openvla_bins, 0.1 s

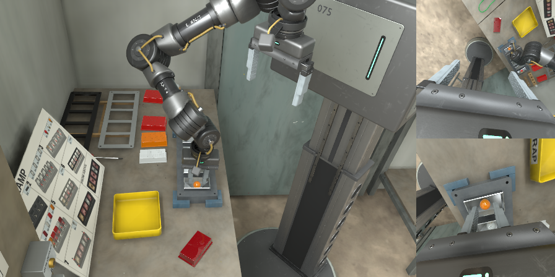R -34 132 1214, -11 72 68, -99 -4 -12, 33. L 136 -108 780, -6 75 66, -70 -50 51, 110. Base. Camera 967, 6 -75 -66

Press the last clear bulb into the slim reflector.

127 120 132 127 130 129 77 128 128 128 128 128 128 255 128 128 128
